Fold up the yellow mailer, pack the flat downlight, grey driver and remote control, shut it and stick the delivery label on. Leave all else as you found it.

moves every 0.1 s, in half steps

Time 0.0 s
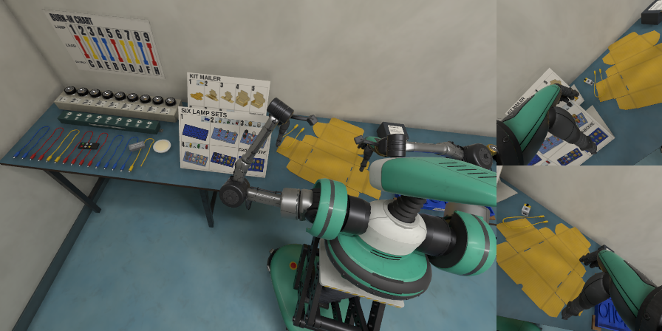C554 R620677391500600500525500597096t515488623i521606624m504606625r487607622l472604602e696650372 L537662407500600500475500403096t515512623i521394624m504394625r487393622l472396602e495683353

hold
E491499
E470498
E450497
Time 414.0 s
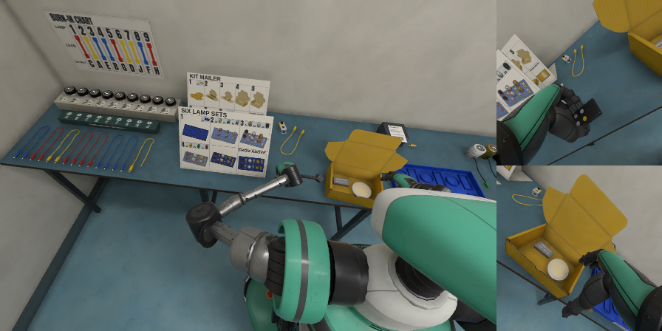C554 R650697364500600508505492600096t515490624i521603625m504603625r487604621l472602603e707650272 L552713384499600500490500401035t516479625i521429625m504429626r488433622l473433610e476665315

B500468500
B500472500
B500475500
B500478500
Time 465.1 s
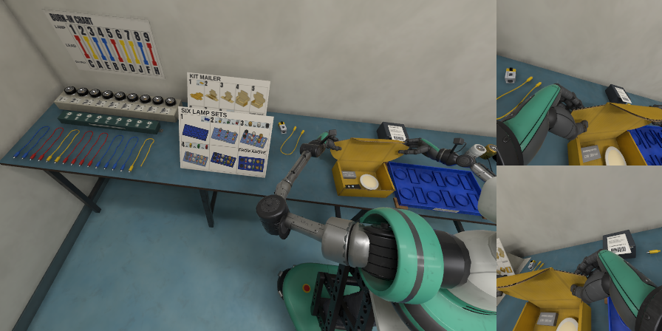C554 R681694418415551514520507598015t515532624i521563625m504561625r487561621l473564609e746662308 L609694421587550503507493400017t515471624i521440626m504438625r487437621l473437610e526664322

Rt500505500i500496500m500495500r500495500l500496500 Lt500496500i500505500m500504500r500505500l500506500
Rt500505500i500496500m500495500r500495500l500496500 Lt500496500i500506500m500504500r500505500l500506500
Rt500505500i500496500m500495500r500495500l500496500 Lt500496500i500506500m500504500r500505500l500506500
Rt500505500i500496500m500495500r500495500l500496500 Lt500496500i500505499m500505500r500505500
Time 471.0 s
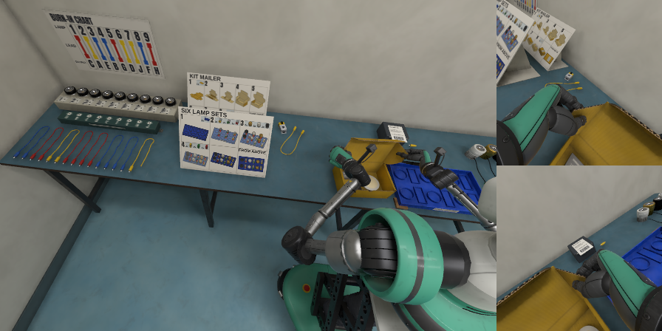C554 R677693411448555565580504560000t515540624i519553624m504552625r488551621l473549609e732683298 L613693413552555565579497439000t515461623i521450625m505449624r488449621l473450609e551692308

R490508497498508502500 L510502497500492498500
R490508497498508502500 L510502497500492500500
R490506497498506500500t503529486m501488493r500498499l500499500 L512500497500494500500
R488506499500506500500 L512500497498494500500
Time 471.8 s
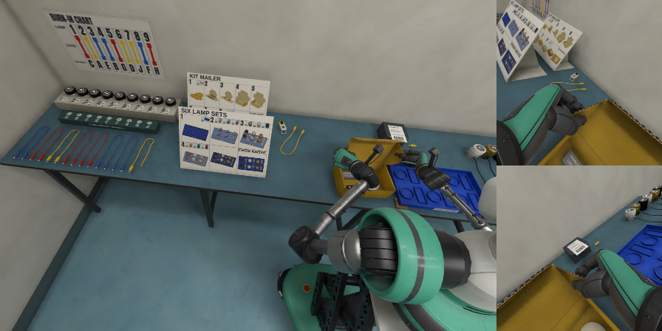C554 R675693410455555571586505551000t517540624i522553625m508552625r488550621l473548609e727686298 L615693411544556570586497448000t516461623i521448626m505449623r488451621l473451609e557694309

hold
Ri498488495m497486492 L504500502500500498500
Li498519491r500502499
hold
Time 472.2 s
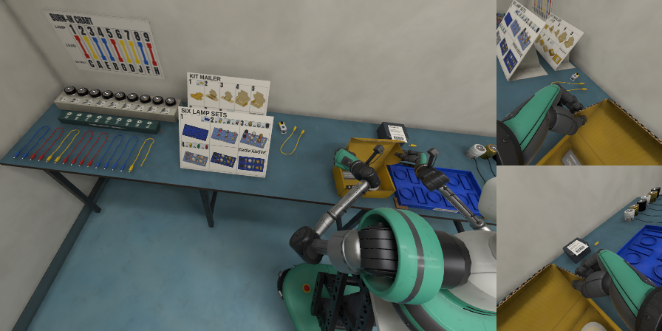C554 R675693410456555571586504550000t517541624i521554625m501551624r488550621l473549609e726687298 L615693411544555571586496449000t516461623i521448626m505449623r488451621l473451609e558694309

Ri499487494m504491495
hold
R490506501m503490494 L508500499500500500500
R488504499498500500500t499529486m500488493 L512500499
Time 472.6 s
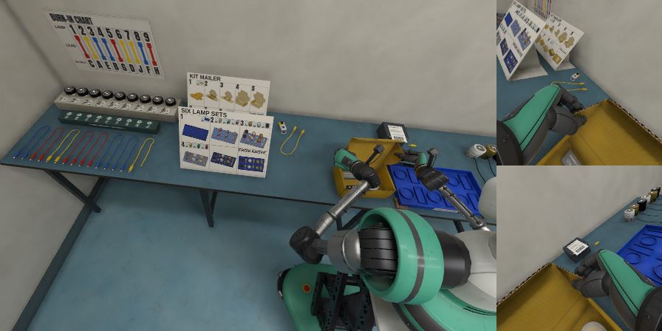C554 R675694410456555571586504550000t518541624i523554625m506552625r488550621l473549609e726687298 L616693411543556571586497450000t516461623i521448626m505449623r488451621l473451609e558694309

R484504498498502500500 L512500499502498500500
R482506498e491502509 L512502499
R484506500500502502500 L514502501500498500500
R484506500498502502500t498528486i497485494m502488494 L514500501500496500500
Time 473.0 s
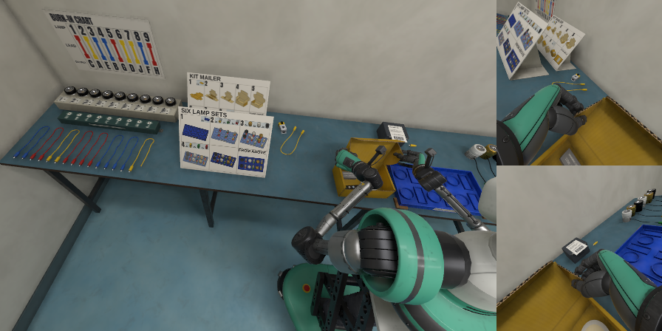C554 R673693409459555573588503547000t518542624i523555625m503552625r488550621l473549609e724687299 L617693411541555573588497452000t516461623i521447626m505449623r488452620l473451609e560695309

R484506500498502500500 L514500501t500476489i498518492r500501500
R484506502498500500500 L514500501500498498500
Rt498527486i498483493
hold
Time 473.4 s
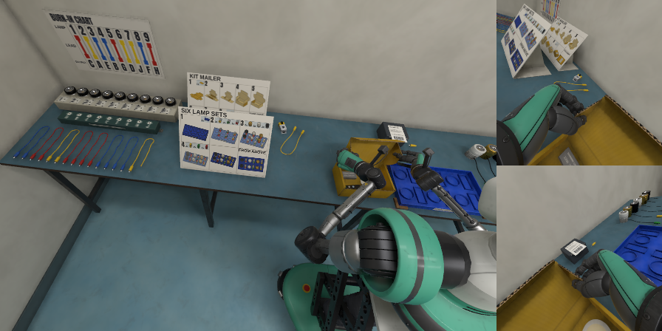C554 R673693409461555574589503545000t517542624i520556625m501552625r488550621l473549609e722688300 L617693411539555574590497456000t516461623i522447626m505449623r488452621l473451609e563695310

hold
R490508501498494502500t499514495i501491497m503493497r500500501 L508500501498508500500t500487495i499510496m500503499
R492508501498490504500t501500500i501500500m500499500r500499500 L506500501498512500500t501500500i500501500m500501500r500501500
R494508503498488504500t501499500i501501500m499501500r500501500l500501500 L504500502500512498500t500501500i500499500m500499500r500499500l500499500
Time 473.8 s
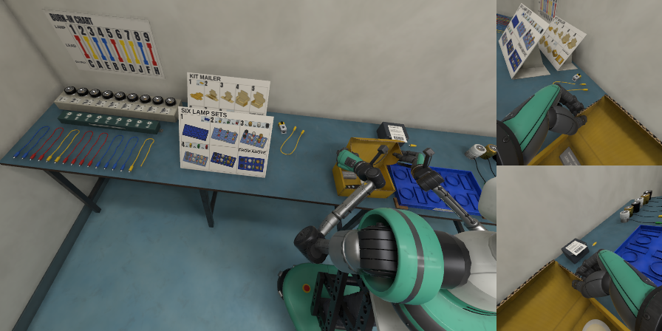C554 R673693409460555573588503547000t517541624i520556626m502553625r488550621l473549609e723688300 L618693411541555573588497453000t517461624i522445627m505448624r488452621l473451609e562695310

R496506502498488502500t500499500i500501500m499501500r500502499l500502500 L502498502500512498500t499501500i500499500m500498500r500498500l500498500
R498504502498488502500t499499499i500501499m500502499r500503500l500503500 L498498502498512498500t499502499i500499499m500498499r500497500l500497500e476492502
R500502502498488502500t499498499i500501499m500502499r500504500l500504500 L494500503498510500500t499503500i500500499m500498499r500496500l500496500
R504500504500486502500t499491500i501507500m500510500r499511501l499513501 L492500505500512500500t499509500i500489499m500491500r500489500l500490500
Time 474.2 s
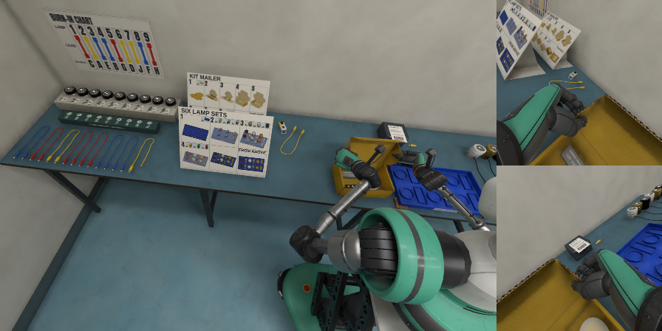C554 R672694409453555569585505553004t517539624i520560625m501556624r488553621l473552609e726686299 L617693411546556569584496446006t516464623i522441627m505445624r488449621l473448609e557694310

R509500505500484502500t499486501i501514500m501516500r499516501l499515501 L490500505500516498500t499513501i500483498m500484501r500485500l500480500
R511500507500484502500t499483501i501520499m502519499r499518501l500520500 L489500507500518498500t499517501i499479497m499477501r500482501l498481501
R513498505500484500500t499486500i501518498m503516499r500511500l500515500 L486500505500516500500i499489499r500487501l499485500
R516498500498482498500i500505500m502506501r501510500l501511500 L484500500498516500500t500506500i499498500m499494500r500489500l500491500
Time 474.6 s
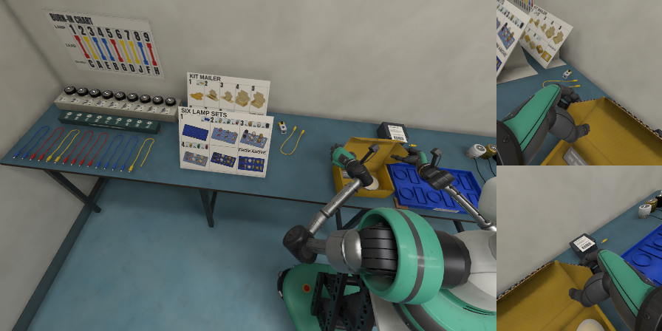C554 R674694410445555563578505562043t515521625i521580624m503577624r487572622l472574610e732683298 L615693412554555563578496437045t515481625i521421624m504422625r488429622l472426610e551692309

R520498494496482498500i500496501m501500501r501505500 L481498494496518502500t500502500i500503501m500501500r500493500
R521498492496482498500 L479498494496518502500r500496500
R519498490496482496500 L479498492496518502500r500499500
R519498492496482496500 L481498492494518503500m500501501
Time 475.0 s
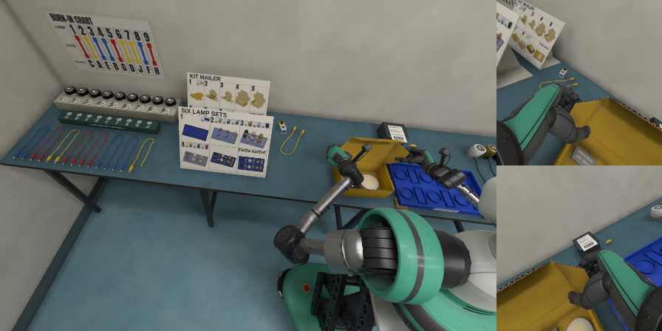C554 R678694409439558554569506572045t515517624i521577625m504577625r488577622l473579610e739677296 L612693411561558554569495428045t515483624i521424625m504423625r488423622l472421609e542687307

R520498494496482496500 L481498492494518505500
R522498494496480496500e538456498 L479496494496518504500e454464501
R521496492495480494500 L479496492495520507500
R519496492495480492500 L479496492495522507500
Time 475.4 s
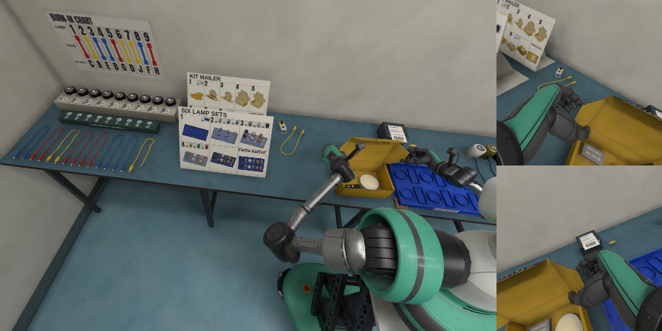C554 R682694407434560545560507580045t515517624i521576625m504577625r488577622l473579610e747669295 L608693409565561545560494420044t515483624i521424625m504424626r488423621l472421609e533680307

R517498492493478493500 L479498494495522507500
R519498492493478495500 L479498494495520507500
R522498496495478494500 L481498496494520505500
R519498506498478498500 L485498508498524500500
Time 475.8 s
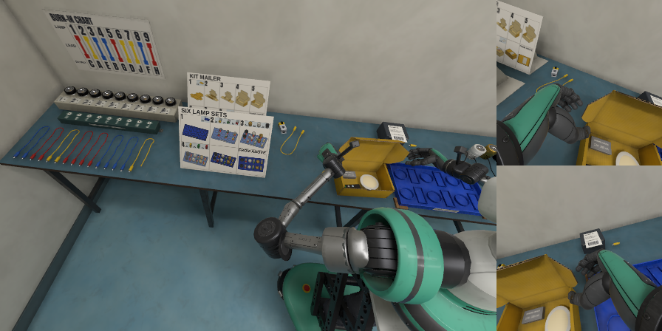C554 R686694405431566530545507589045t515517624i521576625m504577625r488577622l473579610e752661295 L604693407569566530546493411044t515483624i521424625m504424626r488423621l472421609e525672308

R516496519498476504500 L486496519500526496500
R513496527501476506500 L487496527502524496500
R513496529503476506500 L487496529501524494500
R513496527501476506500 L487496527501524494500
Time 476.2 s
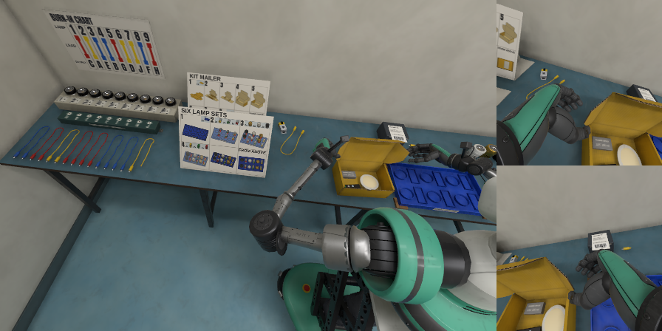C554 R688693408425564519531508595045t515517624i521576625m504577625r488577622l473579610e752658299 L602692411574564519531493405044t515483624i521424625m504424626r488423621l472421609e521665311

R513496527501476506500 L484496526501524494500
R513496527503476506500 L484496526501524494500
R512496525503476506500 L486496525501522494500
R508496515502484504500 L494496517502514496500
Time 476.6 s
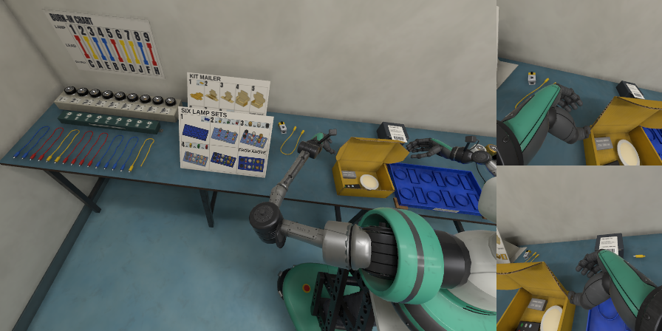C554 R691692414420560506514508599045t515517624i521576625m504577625r488577622l473579610e747660306 L599691416579561506513492401044t515483624i521424625m504424626r488423621l472421609e521662316

hold
R500500498500500500500 L500498498
hold
hold
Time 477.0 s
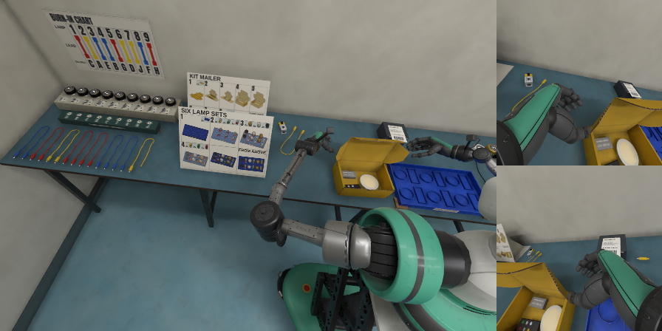C554 R692692415419559502509508599045t515517624i521576625m504577625r488577622l473579610e747661307 L599691417580560503509493401044t515483624i521424625m504424626r488423621l472421609e521662316

hold
hold
hold
R497498508498496504500t500497500i500503500m500503500r500503500l500503500 L505500512498508496500t500502500i500497500m500497500r500498500l500497500
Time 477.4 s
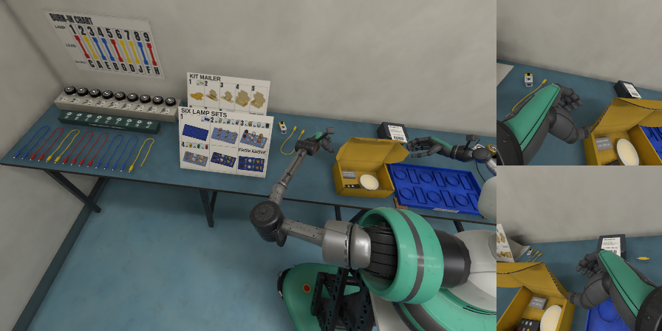C554 R692692415419559502509508599045t515517624i521576625m504577625r488577622l473579610e747661307 L599691417580560503509493401044t515483624i521424625m504424626r488423621l472421609e521662316

R495496515497492506500t500495500i500504500m500504500r500505500l500505500 L508500523495514492500t500504500i500495500m500495500r500496500l500496500
R494498521497492506500t500496500r500504500 L511500529493518493500
R496498522497492506500i500502500 L511500529495518492500
R496498520495490509500 L513500529495518492500
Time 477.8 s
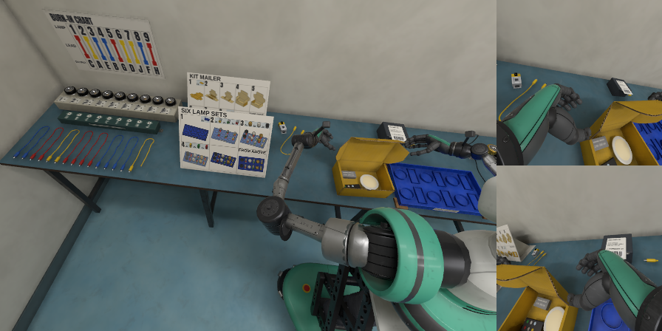C554 R690692418417556497504510599052t515513624i521580625m504580625r488581622l473583610e742663312 L600691421582556492498489401052t515486624i521419625m504419626r488419621l472417610e528666323

R494496517497490508500 L514500525495516492500
R487498509499490506500 L517498514497514492500
R480498502498488504500 L519500504499512494500
R480498498498488504500 L520500498500512496500
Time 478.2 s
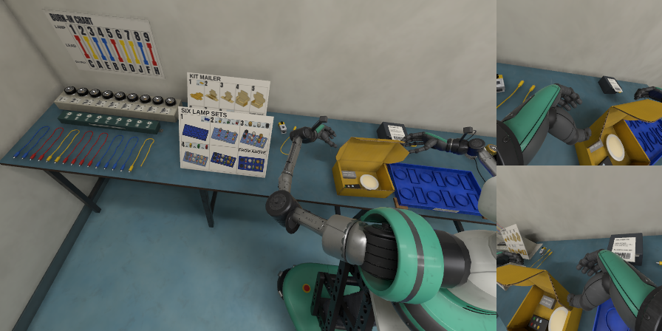C554 R688691421415551488494513599053t515513624i521581625m504581625r488581622l473583610e737663318 L604691425584550480485487402053t515487624i521419625m504419626r488419621l472417610e536668330

R480500500501488506500 L520500496500512496500
R478500500501488506500 L522500498500512496500
R478498500500488504500 L522500500500512496500
R480496498500490502500 L522500496500510496500
